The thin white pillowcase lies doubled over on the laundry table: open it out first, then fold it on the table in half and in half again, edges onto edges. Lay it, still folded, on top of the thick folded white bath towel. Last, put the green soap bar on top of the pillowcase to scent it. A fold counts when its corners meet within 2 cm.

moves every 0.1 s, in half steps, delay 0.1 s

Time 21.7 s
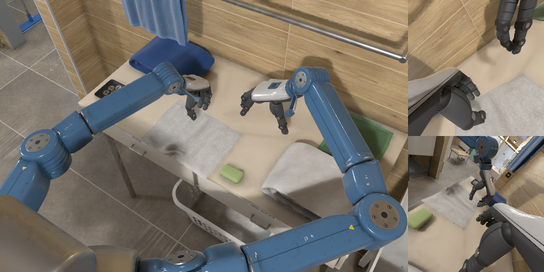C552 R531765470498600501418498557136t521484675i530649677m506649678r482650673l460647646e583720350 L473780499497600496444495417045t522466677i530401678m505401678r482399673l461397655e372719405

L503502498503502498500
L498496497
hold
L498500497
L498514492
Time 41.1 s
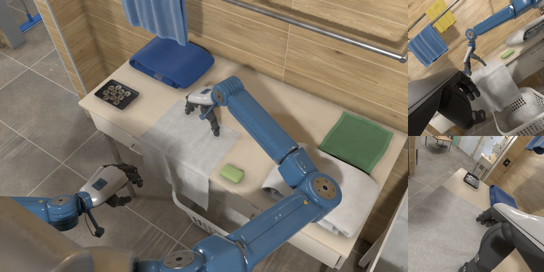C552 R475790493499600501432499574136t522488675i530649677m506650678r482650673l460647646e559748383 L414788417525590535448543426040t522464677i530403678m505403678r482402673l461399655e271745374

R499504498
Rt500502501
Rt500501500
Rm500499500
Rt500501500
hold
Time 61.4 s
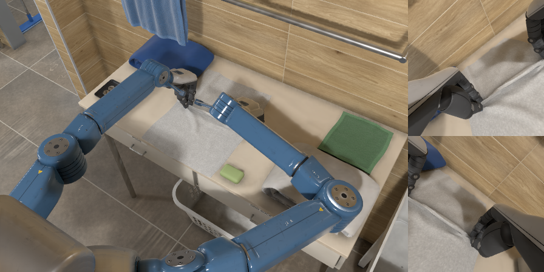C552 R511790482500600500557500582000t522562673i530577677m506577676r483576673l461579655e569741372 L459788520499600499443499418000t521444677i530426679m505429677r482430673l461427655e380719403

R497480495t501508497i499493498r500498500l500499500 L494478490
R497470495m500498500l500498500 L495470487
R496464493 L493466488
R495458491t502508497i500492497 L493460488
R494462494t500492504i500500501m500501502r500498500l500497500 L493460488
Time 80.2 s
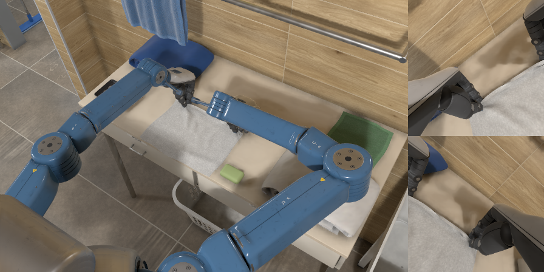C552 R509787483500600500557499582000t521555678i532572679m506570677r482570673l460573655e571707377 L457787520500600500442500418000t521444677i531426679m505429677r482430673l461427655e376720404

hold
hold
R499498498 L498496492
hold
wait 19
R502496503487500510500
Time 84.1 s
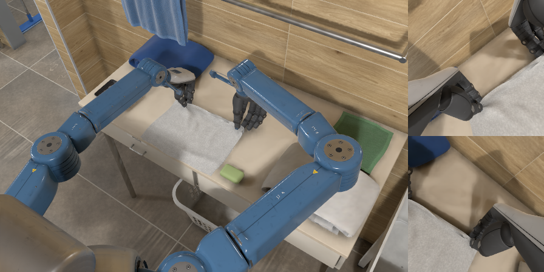C552 R511787486477592467552540575012t522551676i530583679m506585677r482589673l460590656e566706383 L457786520500600500442500418015t522451676i529417679m506414678r482410674l459409656e376720404

R501492502t500481501m500515501r500511499l501510499 L499496494t500516500i500485499m500486500r501490498l502490499
R502492503t500494500i500507499l501508499 Li500491499r500496499l500493499
R504492502 L499494494
R504492502m500501500 L497492495i500499500
R502486503503500498500 L496484493t500499500
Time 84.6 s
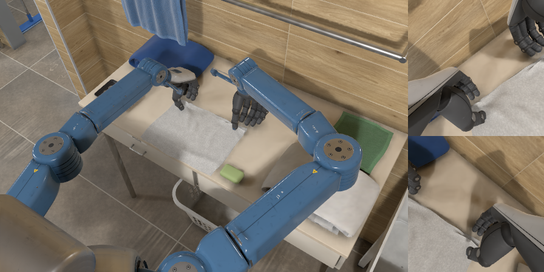C552 R512785487477592467552540575045t521533676i530600678m506600678r482600672l461603655e565706384 L458786520500600500442500418046t522468676i529400678m506400678r482400672l461397655e378719404

R501480502508500493500 L495476491
R499470498516500488500 L494466490
R497462495523502484500 L493458488
R494456490526502482500 L492456486
R492460486526500482500 L491458485
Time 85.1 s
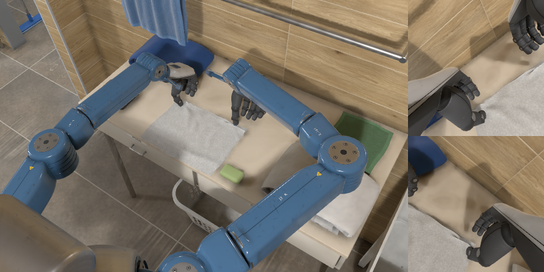C552 R512778488488598483556521580045t521533676i530600678m506599678r482600672l461603655e568704379 L457778519500600500442500418045t522467676i530401678m506400678r482400672l461397655e373715405

R491468485525500480500e507494489 L488466484
R489476486522500482500e505494492 L491474485
R490486492513500490500 L494484490
hold
hold
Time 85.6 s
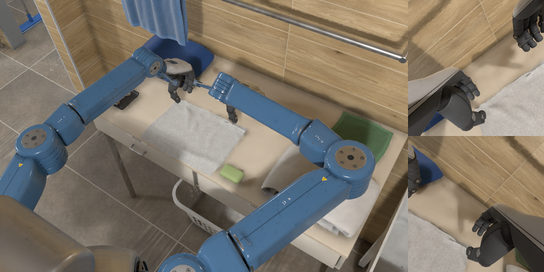C552 R511773487500600500558500582045t521533676i530600678m506599678r482600672l461603655e570703376 L456772517500600500442500418045t522467676i530401678m506400678r482400672l461397655e368713406

R501498497
hold
hold
R497494495 L494496494
hold
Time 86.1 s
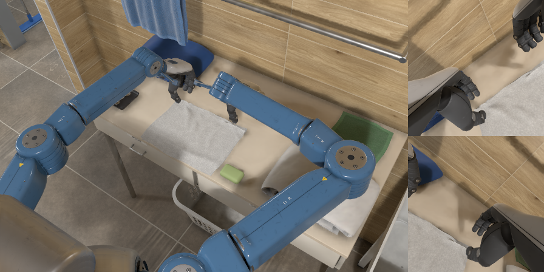C552 R511773487499600499558501582045t521533676i530600678m506599678r482600672l461603655e570703376 L456773517500600500442500418045t522467676i530401678m506400678r482400672l461397655e368713406

hold
R496496498500498500500 L496496493500502500500
R496496500500488500500 L491494485500510500500e500502500
R494496501502476499500 L485494471500520500500e476502503
R492496502503470501500 L477494462500528500500
R491496505503466501500 L475496454499532498500
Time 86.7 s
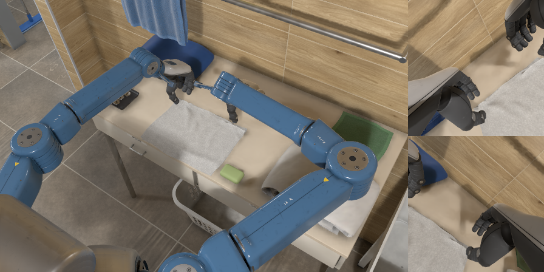C552 R511773488500600499547501588045t521533676i530600678m506599678r482600672l461603655e572704374 L454772514500600500434500425045t522467676i530401678m506400678r482400672l461397655e359712408

R492496507503464501500 L474494453499536498500
R491498505501464502500 L474494453497538499500
R493496504501464502500 L476496452497538499500
R493496504503464501500 L477498451497536499500e480510502
R491496505503464501500e503502493 L479496452496536500500e487494498
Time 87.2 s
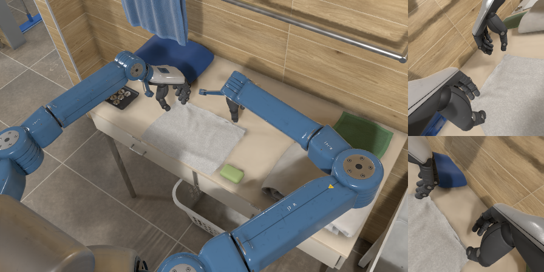C552 R509772490500600499515501599045t521533676i530600678m506599678r482600672l461603655e575706370 L448772502500600502413501452045t522467676i530401678m506400678r482400672l461397655e344716408

R491496505503464501500e502498496 L483496452496536500500e498504501
R490496506503464501500 L489496451497538499500e503510501
R487498505501464502500 L492500451497538499500e508500502
R475500508502464503500 L496498454496536500500e516502500
R462500511504464502500 L501500451496536500500e524512502
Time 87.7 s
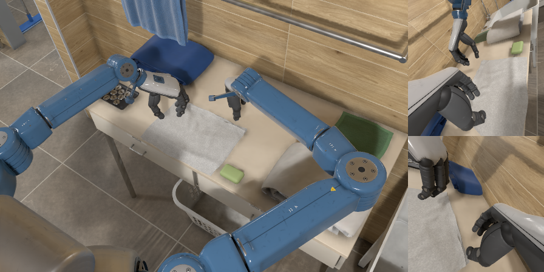C552 R506773492501600500480501598045t521533676i530600678m506599678r482600672l461603655e575705370 L445772489500600502401501485045t522467676i530401678m506400678r482400672l461397655e339716408

R456502512503464501500 L505504450497538499500e530516503
R453504512501464502500 L508502451497538499500
R453502512501464502500 L512502451497536502500e540506501
R452500510501464502500 L516504449497536502500e543494502
R454502509501464502500 L517504450498538501500e545496501
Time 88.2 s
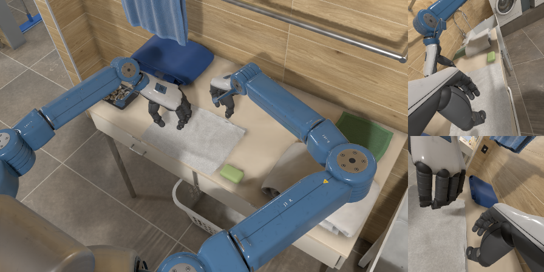C552 R494774496500600500447500585045t521533676i530600678m506599678r482600672l461603655e570705378 L447773476501600501402500519045t522467676i530401678m506400678r482400672l461397655e342717408

R454504509501464502500 L515504451498536501500e545504501
R455502511503466501500 L516504453497534499500e548510502
R455502511503468501500 L516504456497532499500e544508499
R463502508500472500500 L513502464498526501500
R473500505500480500500 L510500473498518501500
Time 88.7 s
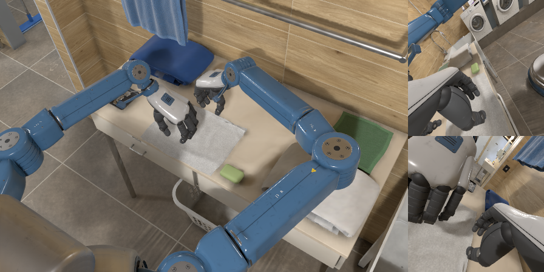C552 R482776499500600501422499563045t521533676i530600678m506599678r482600672l461603655e562707388 L452774465501600501413501549045t522467676i530401678m506400678r482400672l461397655e349717408

R485498502501490502500 L502498485498510501500
hold
L500498496
R498496497500500500500
hold
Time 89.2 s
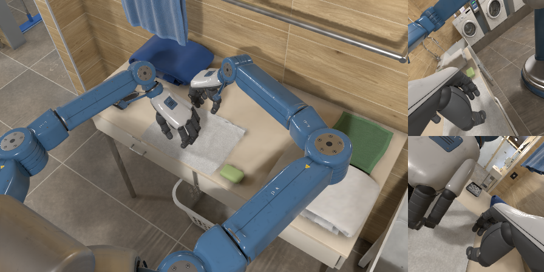C552 R479776500499600501418499557045t521533676i530600678m506599678r482600672l461603655e561707389 L453775462501600500416501555045t522467676i530401678m506400678r482400672l461397655e351718408

hold
hold
R501498497 L499498498
L499500498
R499498498
hold
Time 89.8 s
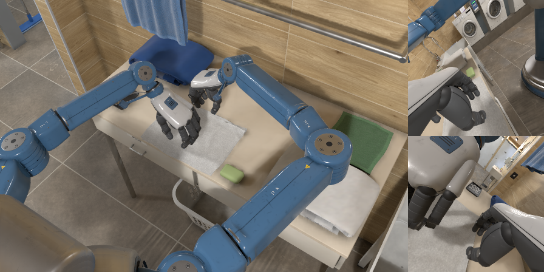C552 R480776500499600501418499557045t521533676i530600678m506599678r482600672l461603655e561707389 L453775463501600500416501555045t522467676i530401678m506400678r482400672l461397655e351718408

hold
hold
R520496483502500503500 L515500479505496501500
R542498468504500507500 L532502460510492501500
R560498457507500508500 L545504443514490501500
R566498454508500509500 L549504438516488500500e484490500
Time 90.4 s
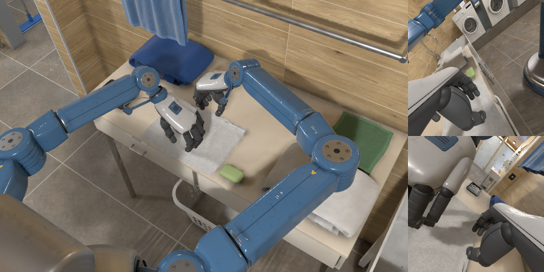C552 R487777495496600504418494557045t521533676i530600678m506600678r482600672l461603655e568710380 L459776456499600506414496550045t522467676i530401678m506400678r482400672l461397655e348717408

R568500455506500510500 L549504438516488500500
R565502457504500511500 L547506442516488500500
R558510461503500510500 L537522452511492498500
R546516468504500507500 L523534468508494498500
R526522482 L510534485e510516501
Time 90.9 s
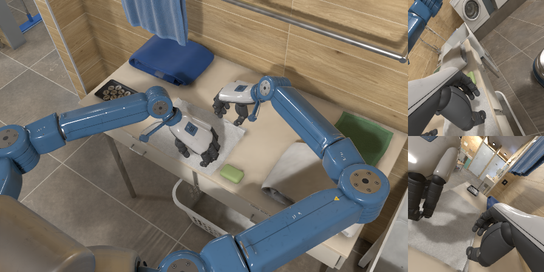C552 R503779484487599510419483556045t521533676i530600678m506599678r482600672l461603655e579713362 L470782444496598518409489541045t522467676i530401678m506400678r482400672l461397655e346714408

R508524493498500501500e498504504 L501526495e507514500
R497514499498500501500 L496514498e507514500
hold
hold
L501496497
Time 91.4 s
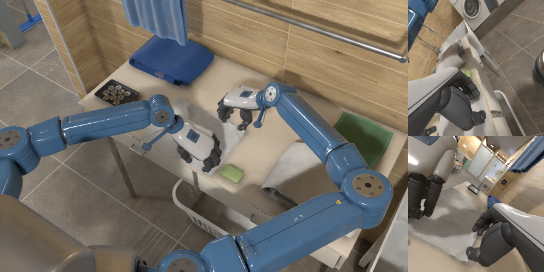C552 R504782484486598510419483557045t521533676i530600678m506599678r482600672l461603655e579713362 L471786443497598518409490541045t522467676i530401678m506400678r482400672l461397655e346716408

hold
hold
R498496497 L496500498
R498496497 L496502498
L499502498
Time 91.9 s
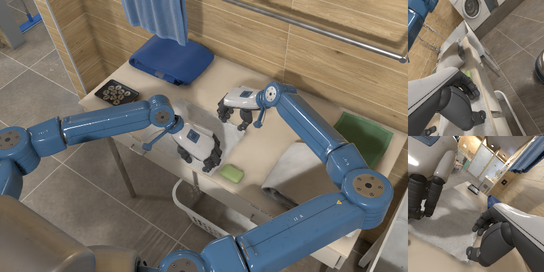C552 R504782484486598510419483556045t521533676i530600678m506599678r482600672l461603655e579713362 L471786443497598518409490541045t522467676i530401678m506400678r482400672l461397655e346716408

L499500498
L499500498
hold
hold
hold
L497498495i500499500
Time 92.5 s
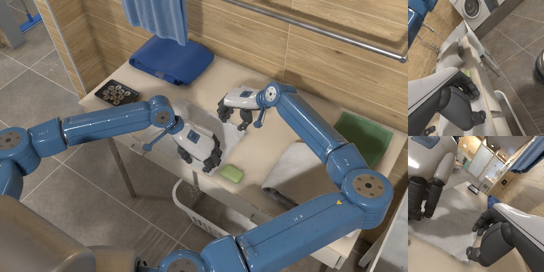C552 R505782484486598510419483556045t521533676i530600678m506599678r482600672l461603655e579713362 L471787443497598518409490541045t522467676i530401678m506400678r482400672l461397655e346716408

L496498493
L494500494
hold
L497502499
Li501500500
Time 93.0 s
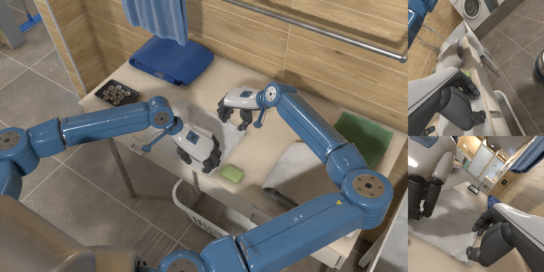C552 R505782484486598510419483556045t521533676i530600678m506599678r482600672l461603655e579713362 L471787443497598518409490541045t522467676i529401678m506400678r482400672l461397655e345717408

hold
hold
L498500497i500500501
hold
Li500499501
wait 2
L499502503
L504502507i501498500
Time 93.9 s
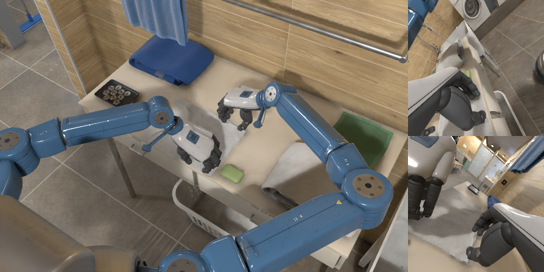C552 R504782484486598510419483556045t521533676i530600678m506599678r482600672l461603655e579713362 L471787443498598518409490541045t522467676i530401678m506400678r482400672l461397655e346717408

L509500511
L511500514
L511500514i500498500
L510500513
L510498513i499498500
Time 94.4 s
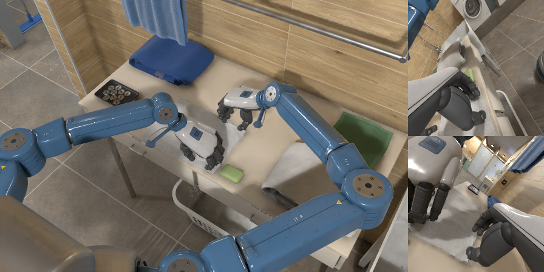C552 R505782484486599510419483556045t521533676i530600678m506599678r482600672l461603655e579713362 L474787447497598518409490541045t522467676i531401678m506400678r482400672l461397655e350718408

L512498512
L508498509
hold
hold
hold
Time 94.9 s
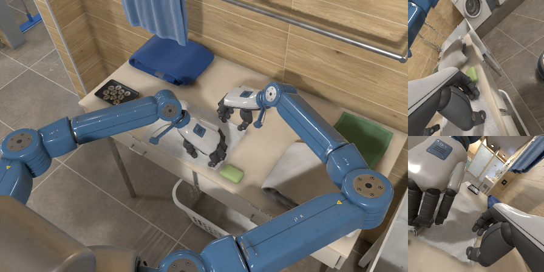C552 R505782484486598510419483556045t521533676i530600678m506599678r482600672l461603655e579713362 L476787449497598518409490541046t522467676i530400678m506400678r482400672l461397655e353718408

R500496500 L502484499495498499500t499498500i500502500m500503500r500503500l500503500
R502496503 L504470500489494497500t500499500i500501500m500501500r500505500l500505500
R502494503499500498500 L506468499489488497500t500493499i500504499m500502499
R502494503 L506476499492480498500t500500501i500501500m500501500r500501500l500501500
R501492506 L508482498495472496500t500501500i500499500m500500501
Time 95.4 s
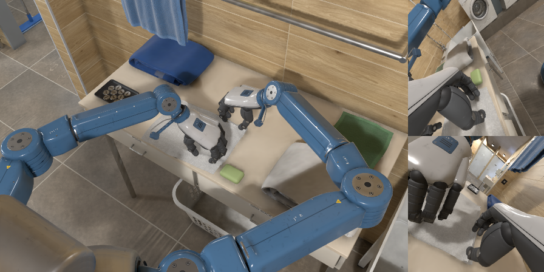C552 R505782485486599509419484557045t521533676i530600678m506599678r482600672l461603655e578713363 L477781449498599510406495533039t522462676i530402677m506402677r482404672l460401655e354717408

R504492507499500498500 L508486498498468497500t500495499i500502500m500502500r500502500l500502500e491480501
R504492507 L506490499501466497500t500499500i500500501m500501500r500499500l501499500
R506494506499500498500 L506490499501466497500i500499500r500499500
R505494509 L506490499500466496500t500496500i500502500m500502500
R506492510500502496500 L508492498500466496500t500501500i500502500m500501500e498494501
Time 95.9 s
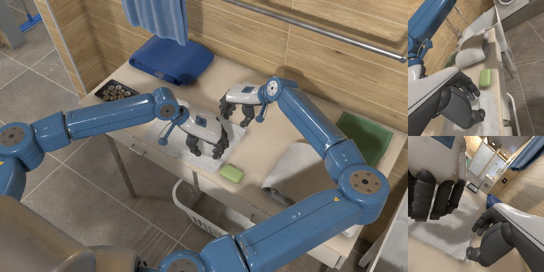C552 R507781488487599508419485557045t521533676i530600678m506599678r482600672l461603655e577713365 L480779450497600507400497501038t522462676i530402678m506404678r482403672l461400655e350710408

R506490510 L508492498498466497500e500508500
R506490510499500498500 L508494498498466497500m500499500e503518501
R507494512498500497500 L508496498501466497500e505520501
R508490514 L511494498501466497500e507508500
R506492510499500498500 L510498497501468497500e513510502
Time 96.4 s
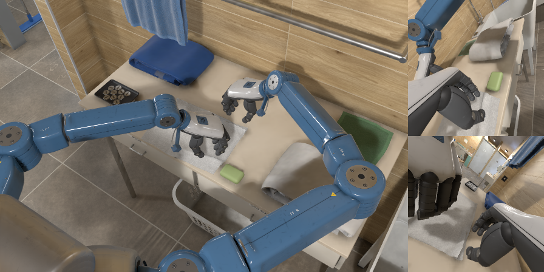C552 R510780492490599507419488557045t521533676i530600678m506599678r482600672l461603655e576712368 L483778450498600504405499468038t521463676i530404678m506404678r482403672l461400655e349711408

R505490509499500498500e490502515 L508498498501468497500e516518500
R505492509e489498521 L510500497499466498500e519516500
R505490509500500496500e489496521 L511500498499466498500e524500502
R504492507 L510500497499466498500
R504492507 L510500497499466498500
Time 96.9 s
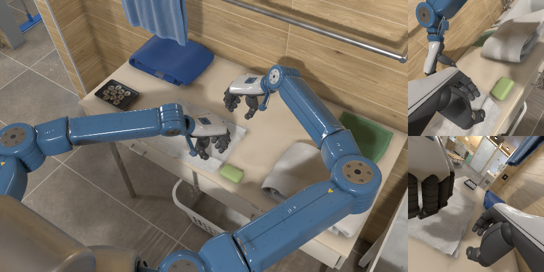C552 R512778495492600506419490557045t521533676i530600678m506599678r482600672l461603655e574711371 L486779450499600502421500439038t521463676i530404678m506404678r482403672l461400655e353711408

R503494505499500498500 L510502497501470497500
R503494505e490504515 L508502498502474499500e528518497
R502494503e490500515 L505500497500478500500e527530498
R501496502 L503500498500484500500e520530498
R500496500 L501498497500492500500
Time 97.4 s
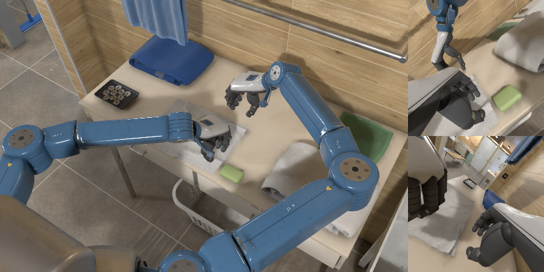C552 R513777496493600505419491557045t521533676i530600678m506599678r482600672l461603655e573711373 L488779450501600501437501422038t521463676i530404678m506404678r482403672l461400655e357715408

R499496498
L499496498
hold
hold
hold
L498508497502500499500
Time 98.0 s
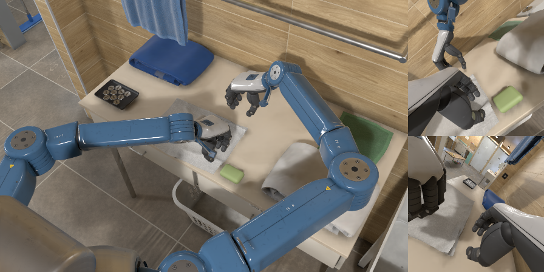C552 R513777497493600505419491557045t521533676i530600678m506599678r482600672l461603655e573711373 L488779450500600501438501422038t521463676i530404678m506404678r482403672l461400655e357716408

L499520498
L497526499502500499500
L497526499503500498500
L499522498
L498516497
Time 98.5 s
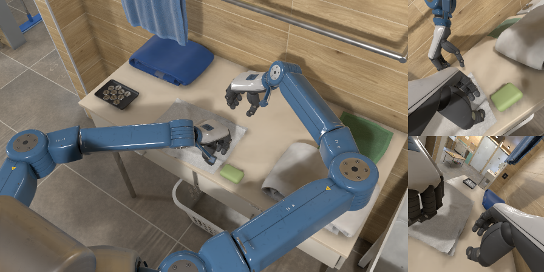C552 R513777497493600505419491558045t521533676i530600678m506599678r482600672l461603655e573711373 L488786450501600503438503422038t521463676i530404678m506404678r482403672l461400655e357720408

L498506497502498499500
hold
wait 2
L499498498
L499500498
L499502498
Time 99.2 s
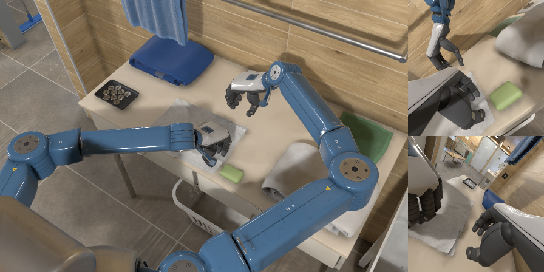C552 R513777497493600505419491558045t521533676i530600678m506599678r482600672l461603655e573711373 L488788450502600503439504421038t521463676i530404678m506404678r482403672l461400655e357721407

L498502497
L498502497
hold
Lt500501501
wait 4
L499502498498502501500
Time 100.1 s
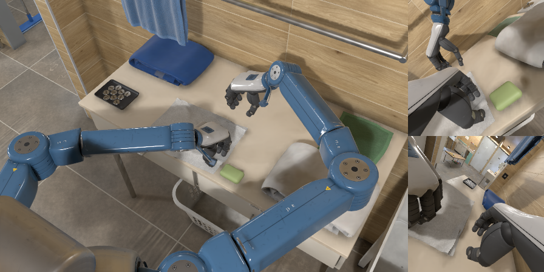C552 R513777497493600505419491558045t521533676i530600678m506599678r482600672l461603655e573711373 L488788450502600503439503421038t521462677i530404678m506404678r482403672l461400655e357721407

L500502500495502503500t500502500
hold
hold
L496500498500500500500t500499500
Lt500499500
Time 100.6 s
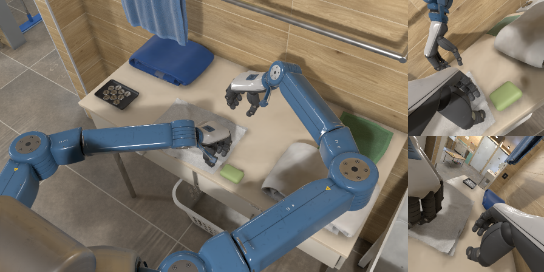C552 R513777497493600505419491557045t521533676i530600678m506599678r482600672l461603655e573711373 L488788451500600501438501422039t521464677i530404678m506404678r482403672l461400655e358721407

L498502497
Li501499500
Lt500498500i500501500m500501500r500501500l500501500
Lt500495500i500505500m500505500r500505500l500504500
Lt500495500i500504500
L498502497500498500500t500495500i500505500m500505500r500505500l500505500
Lt500495500i500505500m500505500r500505500l500504500
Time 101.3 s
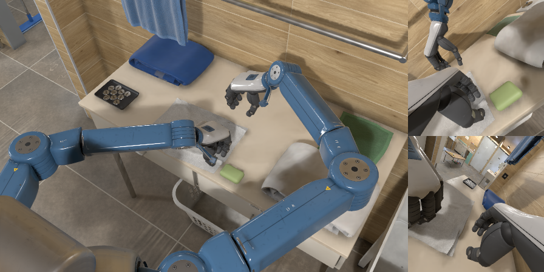C552 R513777497493600505419491558045t521533676i530600678m506599678r482600672l461603655e573711373 L488788451501600501438501421030t521459677i530408678m506408678r482407672l461404655e358721407

Lm500505500r500505500l500504500
Lt500495500i500505500m500505500r500505500l500504500
Lt500495500i500505500m500505500r500505500l500504500
Lt500495500i500505500m500505500r500505500l500504500
Lt500495500i500505500m500505500r500505500l500504500
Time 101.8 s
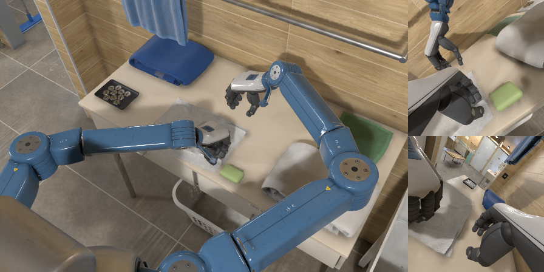C552 R513777497493600505419491558045t521533676i530600678m506599678r482600672l461603655e573711373 L488788451501600501439501421016t521452677i530415678m506416678r482415673l461410655e358721407

Lt500495500i500505500m500505500r500505500l500504500
Lt500494500i500505500m500505500r500505500l500504500
Lt500494500i500505500m500505500r500505500l500504500
Lt500494500i500505500m500505500r500505500l500504500
Lt500493499i500506500m500505500r500505500l500504500
